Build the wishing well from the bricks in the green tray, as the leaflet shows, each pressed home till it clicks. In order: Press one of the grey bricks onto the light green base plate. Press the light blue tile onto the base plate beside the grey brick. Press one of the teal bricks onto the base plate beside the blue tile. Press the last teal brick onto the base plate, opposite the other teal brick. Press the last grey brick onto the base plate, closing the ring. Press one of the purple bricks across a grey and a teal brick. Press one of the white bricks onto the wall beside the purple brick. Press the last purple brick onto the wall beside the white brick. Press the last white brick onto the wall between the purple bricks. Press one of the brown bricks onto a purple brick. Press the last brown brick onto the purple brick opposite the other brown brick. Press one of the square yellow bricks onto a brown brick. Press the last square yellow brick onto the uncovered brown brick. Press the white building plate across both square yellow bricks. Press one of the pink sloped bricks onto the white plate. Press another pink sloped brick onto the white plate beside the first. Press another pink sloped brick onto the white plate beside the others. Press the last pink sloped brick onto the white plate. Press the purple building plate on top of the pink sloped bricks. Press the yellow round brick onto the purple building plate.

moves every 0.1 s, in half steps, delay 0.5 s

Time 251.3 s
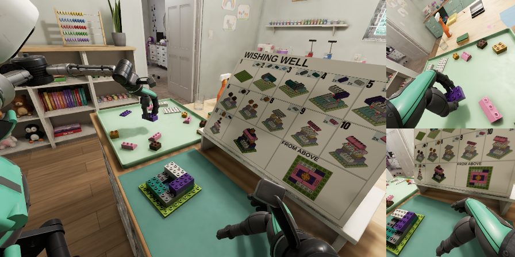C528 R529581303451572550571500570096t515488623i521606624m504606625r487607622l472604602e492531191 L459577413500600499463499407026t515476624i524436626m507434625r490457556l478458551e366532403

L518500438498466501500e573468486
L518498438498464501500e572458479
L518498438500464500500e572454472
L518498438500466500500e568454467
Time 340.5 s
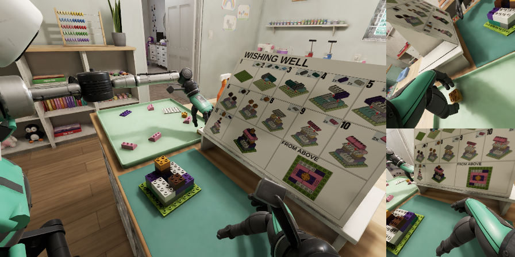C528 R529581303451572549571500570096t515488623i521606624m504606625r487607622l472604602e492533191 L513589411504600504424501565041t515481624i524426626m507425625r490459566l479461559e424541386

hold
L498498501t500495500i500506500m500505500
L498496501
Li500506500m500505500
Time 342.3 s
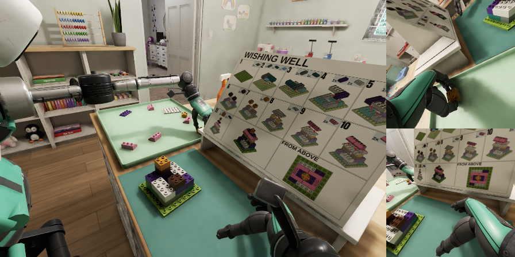C528 R529581303451572549571500570096t515488623i521606624m504606625r487607622l472604602e492533191 L513591411505600505424500565027t515475624i524434626m506433625r490460563l479460556e423542386

hold
L500496500r500499499l500499498
L500490500
L500482500
L499478498r500499499
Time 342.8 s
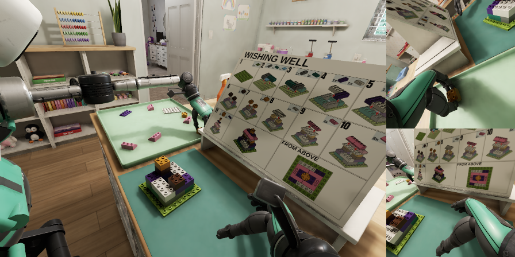C528 R529581303451572549571500570096t515488623i521606624m504606625r487607622l472604602e492533191 L513591411505600505424500565027t515475624i524434626m506433625r490460558l479459553e423542386

L499474498
L498472501
L498482501r500498499
hold
L500498500
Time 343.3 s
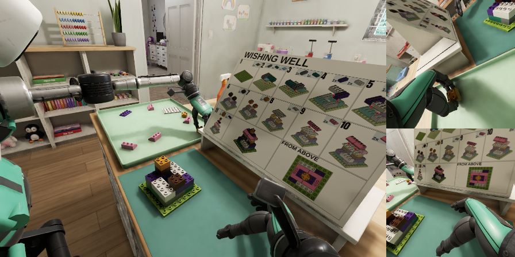C528 R529581303451572549571500570096t515488623i521606624m504606625r487607622l472604602e492533191 L513589411505600505424500565027t515475624i524434626m506433625r490459557l478458551e423540386

hold
Lt502482495i499510497m500508497e497492502
L495494497t503475493i498513496m499511496
L488486491t503474492i498514496
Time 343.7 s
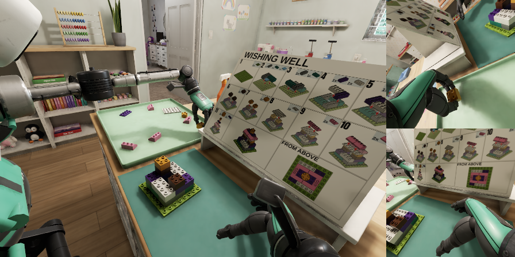C528 R529581303451572550571500570096t515488623i521606624m504606625r487607622l472604602e492533191 L513585411505600505424500565027t515475624i524434626m506433625r490457556l478458551e423539386

L476474483t503473491i498515495m499513495
L465466471
L450464458
L435468446
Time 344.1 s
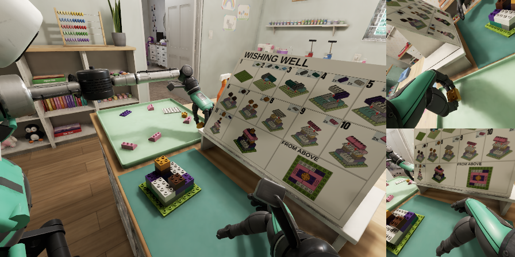C528 R529582303451572549571501570096t515488623i521606624m504606625r487607622l472604602e492533191 L513584411505600505424500565026t515475624i524434626m507433625r490457556l478458551e422538387

L428474440498502501500
L425478437498504501500e414488527
L425480437
L427482435498502501500
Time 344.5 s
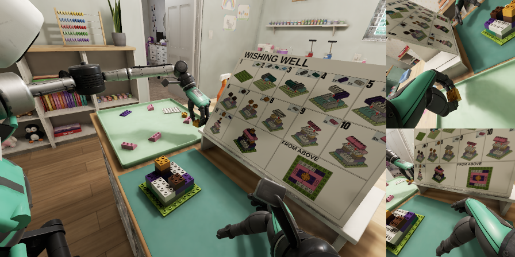C528 R529581303451572550571500570096t515488623i521606624m504606625r487607622l472604602e492533191 L508579406505600505424500565026t515475624i524434626m506433625r490457556l478458551e413536394

L449486428498504501500
L476484420498506501500
L502486412498506501500e513484497
L516488406498506501500e531480494
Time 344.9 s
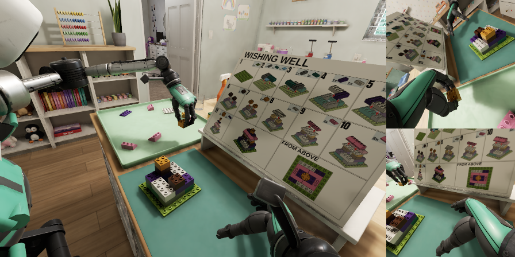C528 R529581303451571550571500570096t515488623i521606624m504606625r487607622l472604602e492533191 L492573394505600506425500566026t515475624i524434626m506433625r490457556l478458551e394534402

L519490404498506501500
L518490402500506500500
L520490403500506500500
L522488402e552480482
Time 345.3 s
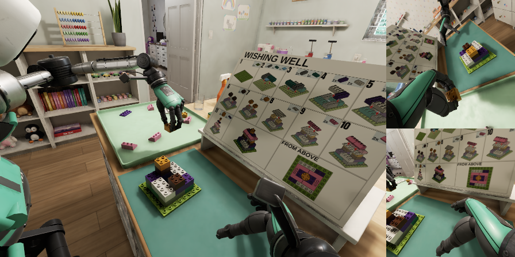C528 R529581303451572549571500570096t515488623i521606624m504606625r487607622l472604602e492533191 L484570375505600505427500569026t515475624i524434626m506433625r490457556l478458551e384532403

L522496402499504498500e552478479
L519502404
L516508416
L514508431500500500500
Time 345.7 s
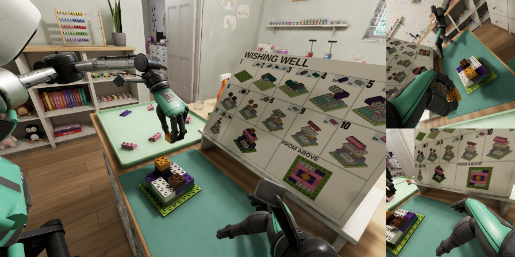C528 R529581303451572549571500570096t515488623i521606624m504606625r487607622l472604602e492532191 L488568354505600505430500572026t515475624i524434626m506433625r490457556l478458551e394529401

L510514451
L507518469
L500518484
L499514493
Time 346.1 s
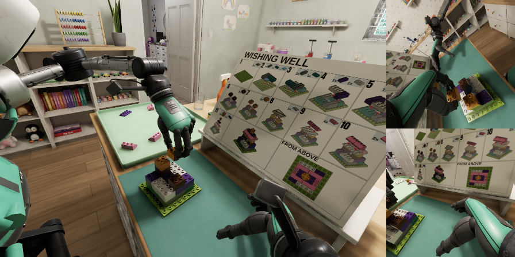C528 R529582303451572549571500570096t515488623i521606624m504606625r487607622l472604602e492532191 L493568334505600505432500573026t515475624i524434626m506433625r490457556l478458551e405525396

hold
hold
hold
L500500500
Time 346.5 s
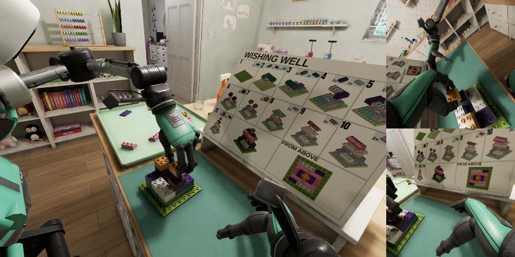C528 R529581303451572549571500570096t515488623i521606624m504606625r487607622l472604602e492532191 L494571327505600505432500573026t515475624i524434626m506433625r490457556l478458551e410525394

L498502501
L497506500
L497508500499500498500
L497508500e495498504
L497506500
L497504500
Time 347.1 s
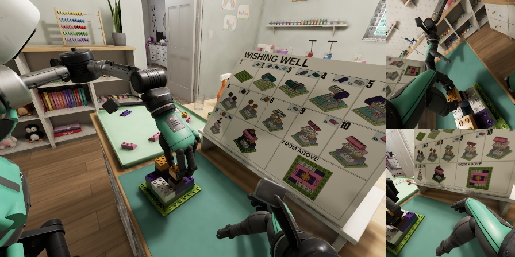C528 R529581303451572550571500570096t515488623i521606624m504606625r487607622l472604602e492532191 L494573326505600505432500573026t515475624i524434626m506433625r490457556l478458551e410526394

L498502501
L498504501
L500504500
L500504500
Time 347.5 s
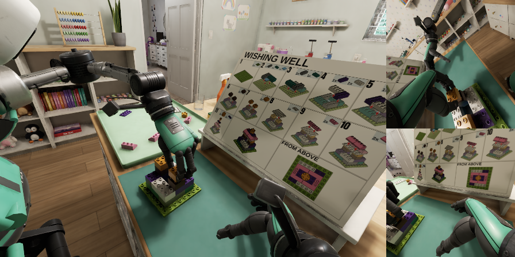C528 R529582303451572549571501570096t515488623i521606624m504606625r487607622l472604602e492533191 L494575326506600504432501573026t515475624i524434626m506433625r490457556l478458551e409526395

L499504498
L500506500
L500508500
L500500500
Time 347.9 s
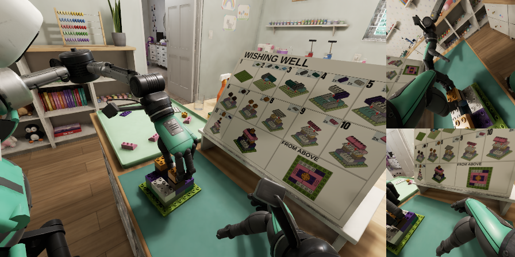C528 R529581303451572550571500570096t515488623i521606624m504606625r487607622l472604602e492533191 L493575326506600504432501573026t515475624i524434626m506433625r490457556l478458551e409526395

hold
hold
hold
hold
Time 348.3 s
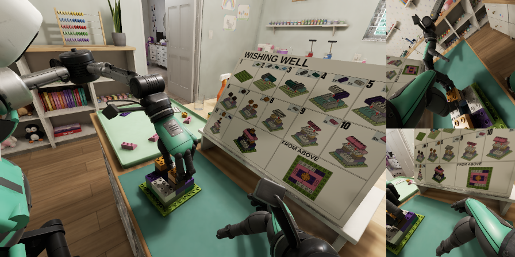C528 R529581303451572550571500570096t515488623i521606624m504606625r487607622l472604602e492533191 L494576326506600504431501573026t515475624i524435626m506434625r490457556l478458551e409526395

hold
hold
L500506500
L500510500
L500516500
